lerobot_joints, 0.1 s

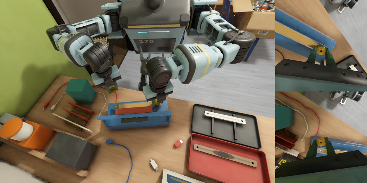R joints 136 37 -91 99 -77 96 -150, 515 -171 130, 0 0 -100, -54 84 0, 27. L joints 131 16 -91 82 -81 93 -88, 549 46 99, 0 0 -100, -44 90 0, 27. Torso joints 346. Camera 841 56 624, -54 -17 -82, -14 98 -11
{"right_j1.pos": 136.0, "right_j2.pos": 37.0, "right_j3.pos": -90.8, "right_j4.pos": 99.3, "right_j5.pos": -77.2, "right_j6.pos": 96.1, "right_j7.pos": -149.7, "right_grip.pos": 24, "left_j1.pos": 131.5, "left_j2.pos": 15.9, "left_j3.pos": -90.9, "left_j4.pos": 81.7, "left_j5.pos": -80.5, "left_j6.pos": 93.3, "left_j7.pos": -88.0, "left_grip.pos": 24, "t1.pos": 345.6}

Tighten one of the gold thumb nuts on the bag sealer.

{"right_j1.pos": 136.7, "right_j2.pos": 37.0, "right_j3.pos": -90.5, "right_j4.pos": 99.1, "right_j5.pos": -76.8, "right_j6.pos": 96.6, "right_j7.pos": -149.7, "right_grip.pos": 16, "left_j1.pos": 132.9, "left_j2.pos": 15.8, "left_j3.pos": -91.7, "left_j4.pos": 81.7, "left_j5.pos": -79.4, "left_j6.pos": 93.0, "left_j7.pos": -94.3, "left_grip.pos": 16, "t1.pos": 340.9}
